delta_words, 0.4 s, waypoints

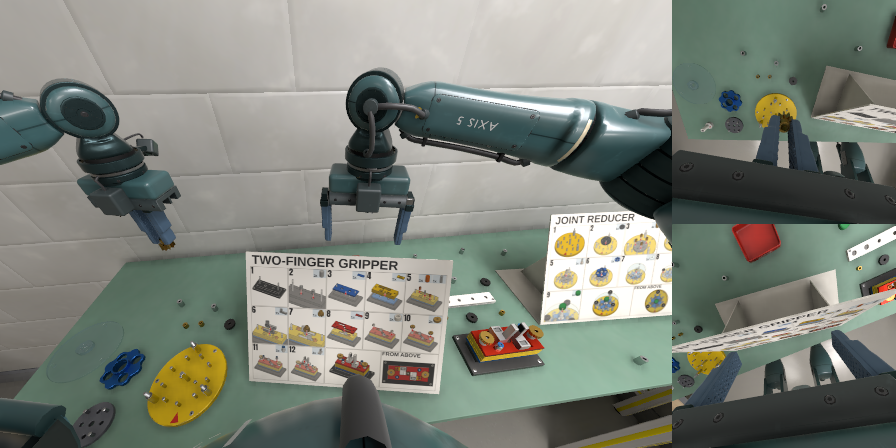R 47 257 298, 0 100 0, 100 0 -9, 110. L -316 268 306, 0 100 0, 100 0 -9, 12. Base. Head 5 38. Camera 596, 0 62 79, 100 0 0

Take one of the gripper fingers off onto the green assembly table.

R right 0 L right 0 close 12 B499492500
